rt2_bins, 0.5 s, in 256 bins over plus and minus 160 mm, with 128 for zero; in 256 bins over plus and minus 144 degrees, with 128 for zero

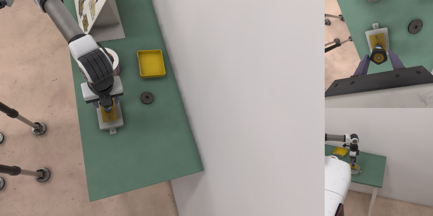R 662 -107 135, 1 0 -100, 100 5 1, 55. Camera 683 -390 805, 22 31 -92, 96 -25 15

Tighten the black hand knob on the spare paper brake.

0 128 128 128 128 128 127 182
